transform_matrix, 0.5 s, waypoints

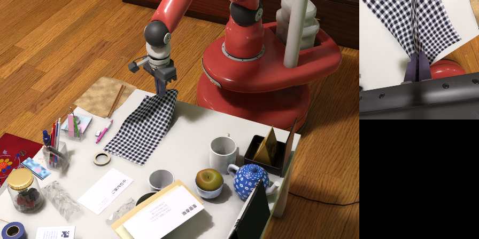R 484 257 111, 0 -1 -100, 32 -95 1, 3. Camera 847 1452 1188, -24 -68 -69, -93 36 -2
matrix: 0.946 0.323 0.005 0.484 0.323 -0.946 -0.009 0.257 0.002 0.010 -1.000 0.111; gripper: 0.003

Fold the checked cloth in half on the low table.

matrix: 0.992 0.124 0.001 0.502 0.119 -0.956 -0.270 0.222 -0.033 0.268 -0.963 0.082; gripper: 0.005
